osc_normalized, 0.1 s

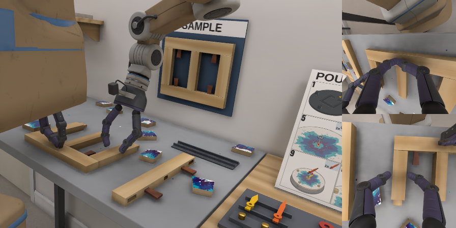R 322 -147 856, -38 15 -91, 36 93 0, 36, tips 0 -26 145, 0 27 146. L 282 -12 849, -16 -40 -90, 34 84 -43, 0, tips 0 0 142, 0 -8 146. Base. Camera -248 -392 1125, 94 19 -28, 22 -97 10

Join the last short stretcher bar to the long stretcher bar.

[-0.002, -0.022, 0.064, 0.043, -0.021, 0.103, 0.17, 0.000, 0.000, 0.000, 0.000, 0.000, 0.000, 0.000, 0.000, 0.000, 0.000, 0.000, 0.000, 1.00, 0.000, 0.000, 0.000, 0.000, 0.000, 0.000, 0.000, 0.000, 0.000]
